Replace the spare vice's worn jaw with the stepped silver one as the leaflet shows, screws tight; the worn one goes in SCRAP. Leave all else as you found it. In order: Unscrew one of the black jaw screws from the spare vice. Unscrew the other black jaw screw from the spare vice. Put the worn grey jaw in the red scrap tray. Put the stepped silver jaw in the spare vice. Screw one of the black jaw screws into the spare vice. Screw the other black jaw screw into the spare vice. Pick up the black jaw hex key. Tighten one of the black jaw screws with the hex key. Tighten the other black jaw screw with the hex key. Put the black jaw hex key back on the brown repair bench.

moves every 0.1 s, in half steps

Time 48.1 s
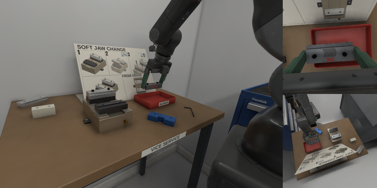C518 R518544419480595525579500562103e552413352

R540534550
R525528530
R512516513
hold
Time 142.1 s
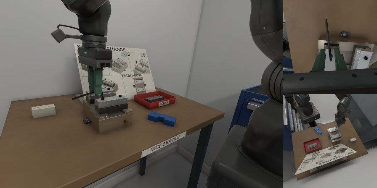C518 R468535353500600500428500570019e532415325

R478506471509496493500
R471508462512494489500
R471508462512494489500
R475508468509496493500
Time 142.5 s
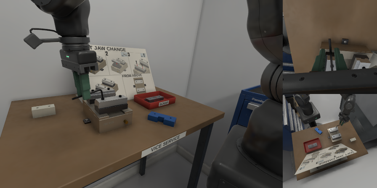C518 R461537345508599509425500567019e526419320

R481506474506496496500
R490502486503498497500
hold
hold
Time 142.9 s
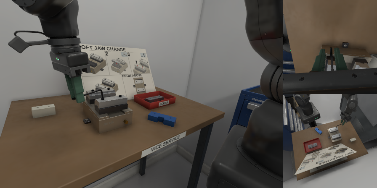C518 R459538342510599511425500566019e522421318

hold
R502498501499500502480
hold
R504498501500500500500
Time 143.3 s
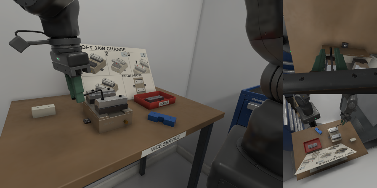C518 R459538342509599510425500566018e523421318

hold
hold
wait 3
R504494499494500504500
R503490503490504509500
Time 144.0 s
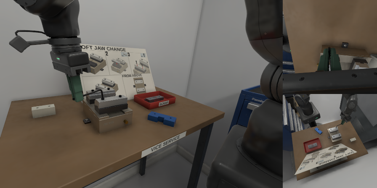C518 R459538343508599509425500566003e523420318

R495486515486524514500
R484488526486546514500
R482492534493558508500
R484498534499560502500
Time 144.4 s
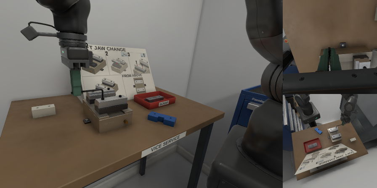C518 R456535347500600500446500584003e525419323

R487500536500558500500
R491500537500558500500
R497498539500558500500
R501500540502558501500
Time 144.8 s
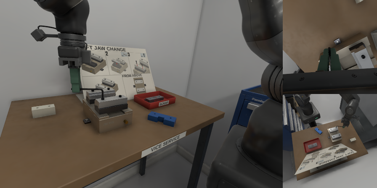C518 R453535355500600499486501599003e522422327

R505500540502558501500
R509500539500558500500
R514500539500558500500
R516500538501558498500
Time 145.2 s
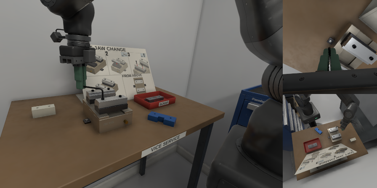C518 R454535363500600499529501596003e522422331

R522500535501558498500
R525500532500558500500
R530498530502558501500
R530500528501558498500
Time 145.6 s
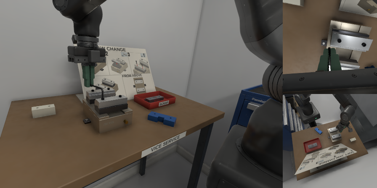C518 R458535371499600500567501574003e524422334

R534500525501558498500
R537500522501558498500
R539498516500558500500
R540500512500556500500
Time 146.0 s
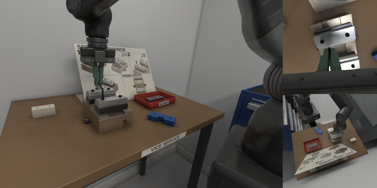C518 R465535376500600500592500539003e527420336

R542498508500556500500
R543500505499558497500
R542500500499558497500
R542498496501558498500
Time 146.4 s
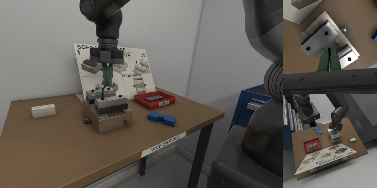C518 R473535377500600500600500497003e532417337

R541498491500558500500
R540500489500558500500
R540500484498558499500
R538500482498556499500
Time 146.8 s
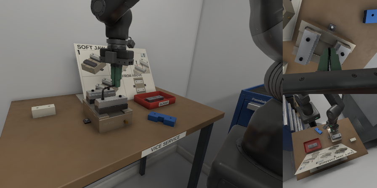C518 R481535375499600501590501455003e537414335

R532498482498548499500
R526498481498540499500
R521498482498536499500
R521498482498536499500
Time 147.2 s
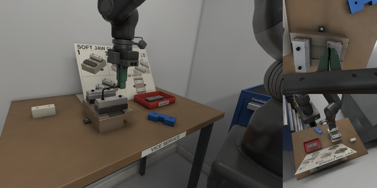C518 R486535372500600501572501430004e540412333

R520498479498536499500
R517498481498534499500
R514500486498522499500
hold
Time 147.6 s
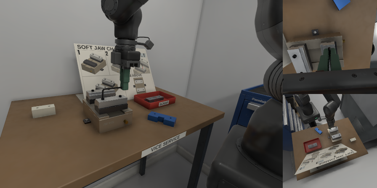C518 R488535368500600501555501417004e542411331

hold
hold
R510498491498514499500
R512498483498526499500
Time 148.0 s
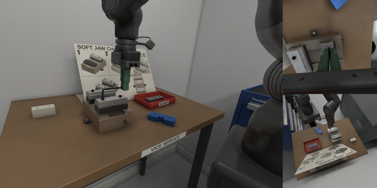C518 R489535367500600500550500413004e543411331

R514500479500532500500
R514500477500534500500
R512500477498534499500
R511500476498534499500
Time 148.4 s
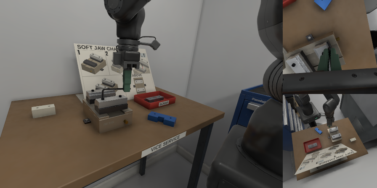C518 R491535364500600501529501404004e545410329

R511500476498534499500
R509500475498534499500
R507500475498534499500
R506500477498532499500
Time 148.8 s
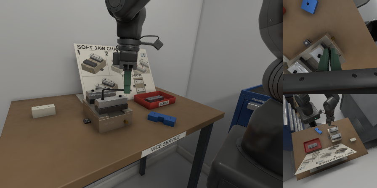C518 R492535359500600501506501400004e546409327

R504500482498520499500
hold
hold
hold
R504500501498494499500
